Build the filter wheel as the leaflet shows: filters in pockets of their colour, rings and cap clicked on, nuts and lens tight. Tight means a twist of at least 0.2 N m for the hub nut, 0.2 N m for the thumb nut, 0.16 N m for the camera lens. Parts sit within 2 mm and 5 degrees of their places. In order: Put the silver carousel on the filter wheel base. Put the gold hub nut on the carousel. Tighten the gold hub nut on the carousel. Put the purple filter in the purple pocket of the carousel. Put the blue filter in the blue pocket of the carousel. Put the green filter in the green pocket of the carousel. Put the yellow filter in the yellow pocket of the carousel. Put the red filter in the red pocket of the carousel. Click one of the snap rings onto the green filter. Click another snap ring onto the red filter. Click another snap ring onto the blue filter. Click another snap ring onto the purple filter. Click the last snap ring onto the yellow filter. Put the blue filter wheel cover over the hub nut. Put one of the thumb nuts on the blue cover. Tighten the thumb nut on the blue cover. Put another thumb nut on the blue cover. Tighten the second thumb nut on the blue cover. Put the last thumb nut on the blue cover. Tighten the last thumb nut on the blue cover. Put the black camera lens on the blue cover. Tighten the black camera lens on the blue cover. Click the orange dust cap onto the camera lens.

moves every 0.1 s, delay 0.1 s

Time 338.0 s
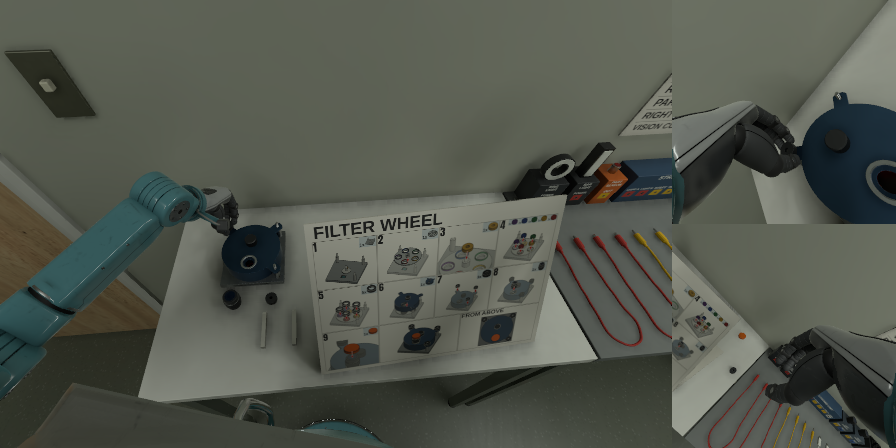C552 R627570312500600500479500598034t515522625i524572625m506571625e626567235 L438638356499600499478499402017t516469624i524438625m506436625e397594270 E510552

L499500501500550498500
L498500501499547499500
L498500502499548499500
L499500502500551499500
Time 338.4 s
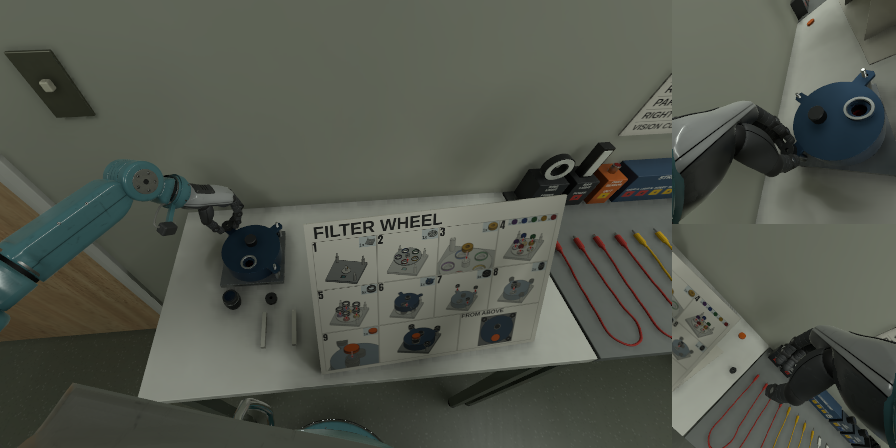C552 R626570312500600500479500598034t515522625i524572625m506571625e626567235 L438638356499600499419499442017t516469624i524438626m506436625e390583277 E510552

L500500502500553499500
L500500502500554499500
L501499502500541499500
L501498501500520500500
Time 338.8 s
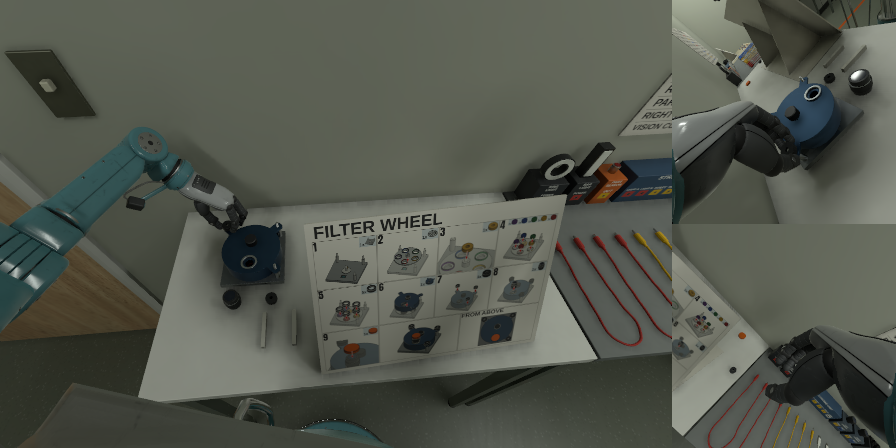C552 R626570312500600500480500598034t515522625i524572625m506571625e626567235 L438638356501600500401501513017t516469625i524438626m506437625e402579293 E510552

L501499501t498488497i499506498
hold
Lt497489497m500505499
L501499501500499500500t499495498i499503499m500502499
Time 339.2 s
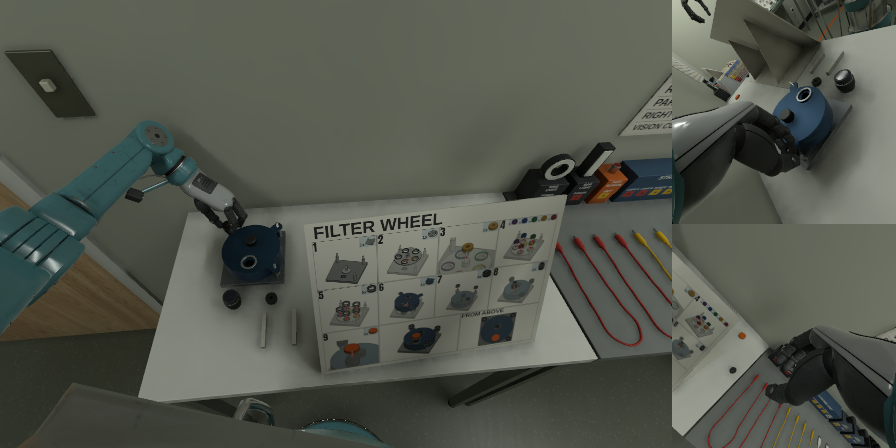C552 R627570312500600500480500598034t515522625i524572625m506571625e626567235 L438638356500600500403500523017t516469625i524438626m506437625e407577297 E510552

L501499501500497500500t501500500i500499500m500500499
L501499501500491500500t500501500m500499500
L501499501499483500500t500501500i500498500m500498500
L500500500499470500500t500501500i500498500m500497500
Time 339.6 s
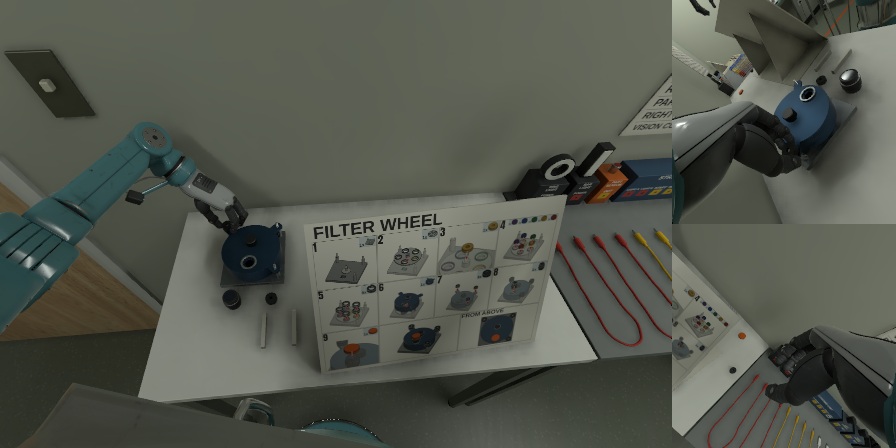C552 R626570312500600500479500598034t515522625i524572625m506571625e626567235 L438638356500600500401500514021t517472625i524436626m507436625e405578295 E510552

L500501500500456500500t500502500i500497500m500496500e466508465
L499501499500450500500t500503499i500496500m500498500
L501500499500450500500i500497500e479511463
L501499500501451500500t499501500e491517467
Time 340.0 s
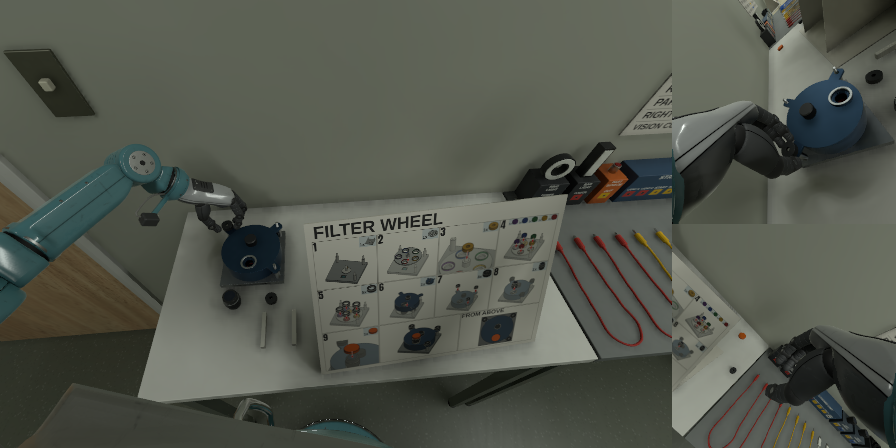C552 R627569312500600500479500598034t515522625i524572625m506571625e626567235 L438638356499600499412499453026t517474625i524433626m507432625e393581283 E510552

L501500499501452500500t499500500
L501500499500452499500
L500500500500449500500e520527485
L500501501501446500500
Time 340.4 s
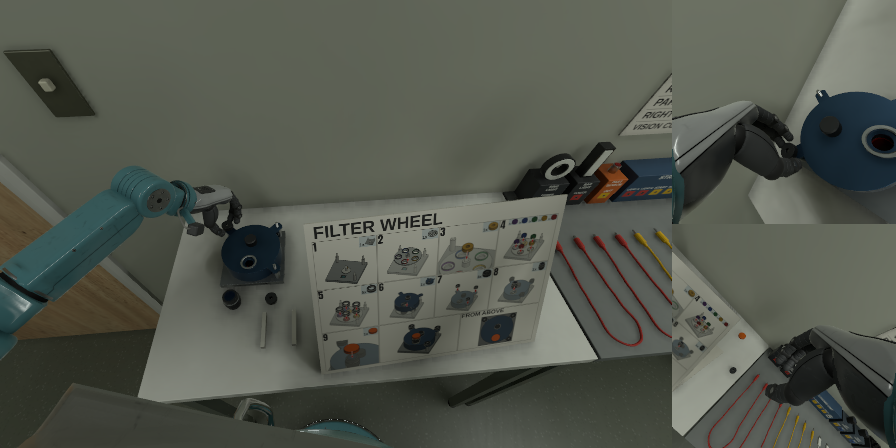C552 R626570312500600500479500598034t515522625i524572625m506571625e626567235 L438638356500600499464499407027t516475624i524432626m507432625e392588272 E510552

L500501501501444501500
L500500500500444501500
L500500500499444501500
L501501500499444501500
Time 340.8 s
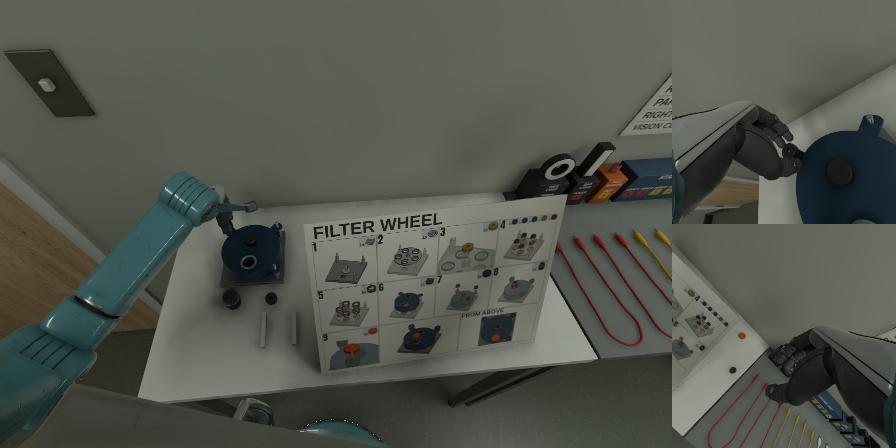C552 R626570312500600500480500598034t515522625i524572625m506571625e626567235 L438638356501600500543500410027t516474624i524432626m507432625e409601270 E510552

L502501500499444501500e554502526
L502500499499448501500
L502500499499468502500
L502500499499488501500
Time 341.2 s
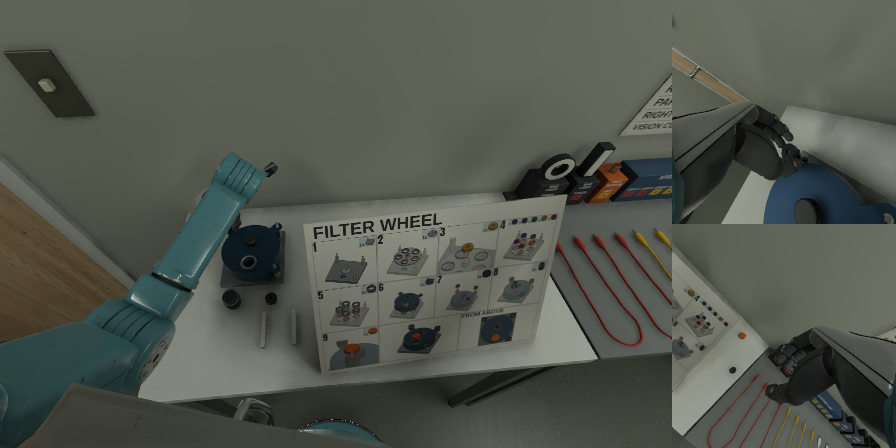C552 R626570312500600500480500598034t515522625i524572625m506571625e626567235 L438638356501600501594499465027t516474624i524432626m507432625e431603279 E510552

hold
hold
L500501500499504501500t500497500i500505500m500502501
L500501499499509500500t500492500i500507500m500507501
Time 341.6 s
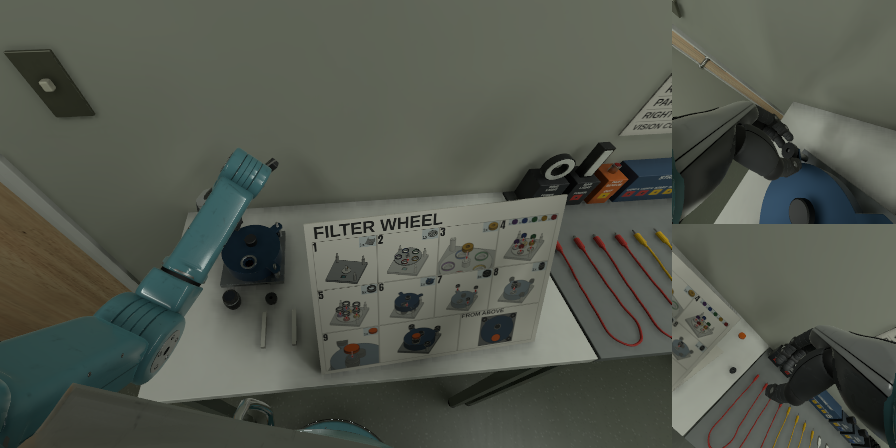C552 R627570312500600500480500598034t515522625i524572625m506571625e626567235 L438638356500600500595500469027t516474624i524432626m507432625e434602281 E510552

L499500499500517500500t499490500
L499500500500525500500t499496500i499507500m500506500
L499501500500537500500i499504499m500502499
L499501500500548499500t500493497i499505498m500503497e452497478
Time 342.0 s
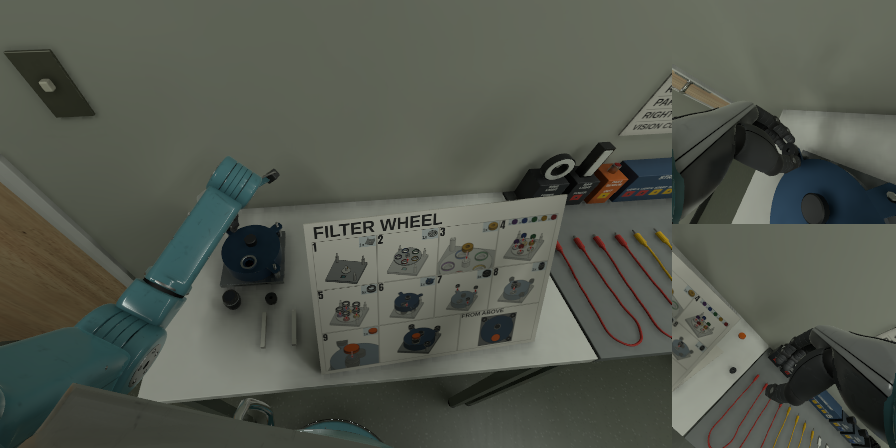C552 R626570312500600500479500598034t515522625i524572625m506571625e626567235 L438638356500600500581500442019t516471625i524438627m507437627e428603278 E510552

L500501499500553499500t501487496i499505498m499505497
L500501499500554500500i499505498
L500501499500555500500t500487496i499507498m500506498
L499501500499554499500
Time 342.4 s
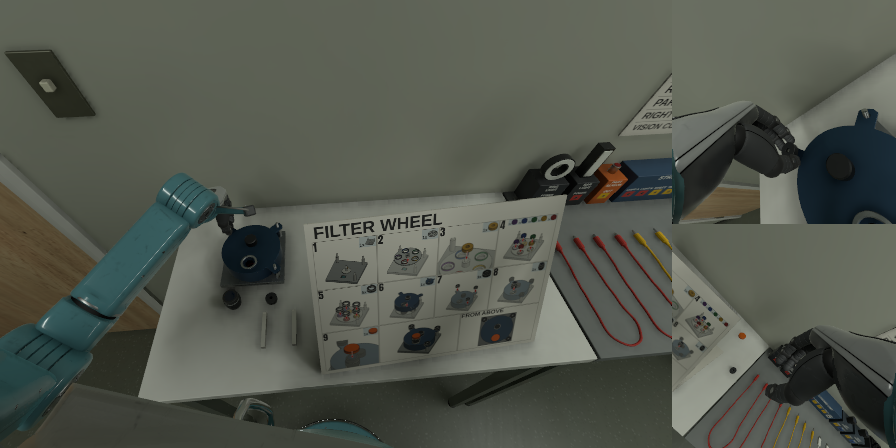C552 R627570312500600500479500598034t515522625i524572625m506571625e626567235 L438638356499600500518500402017t516470624i524438626m506437625e408600270 E510552

L499501500499553499500m500506498
L499500500500552499500
L499500500500550499500
L498501500499547499500
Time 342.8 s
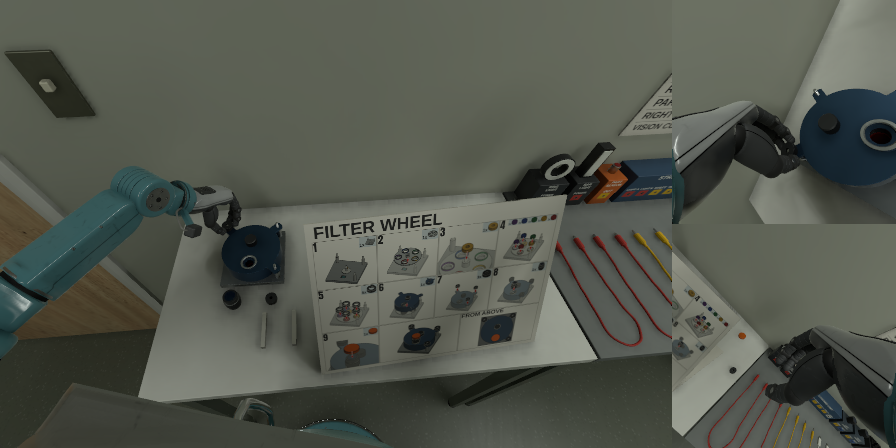C552 R626570312500600500479500598034t515522625i524572625m506571625e626567235 L438638356499600500444499417017t515470624i524438626m506437625e392588272 E510552

L498501501499548499500
L499500501500552499500
L499500501500554499500
L500500501500554500500
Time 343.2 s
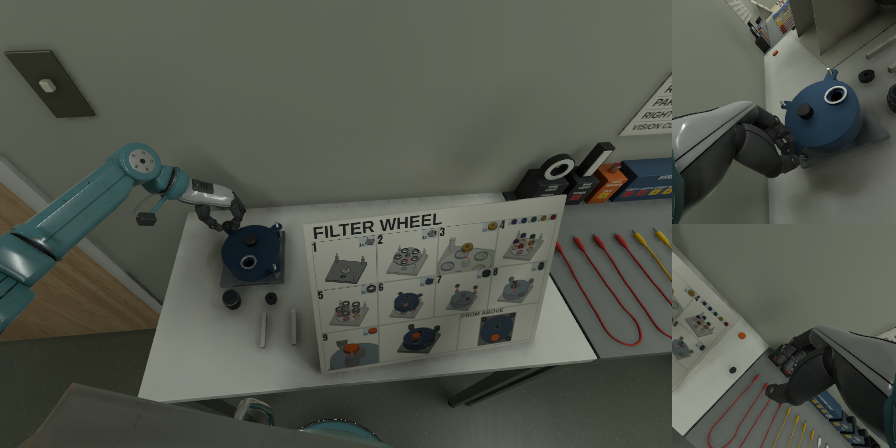C552 R626570312500600500480500598034t515522625i524572625m506571625e626567235 L438638356500600500403500476017t516469624i525438626m506437625e395582283 E510552

L500499501500541500500
L500499501499519500500
L500499500499505500500
hold
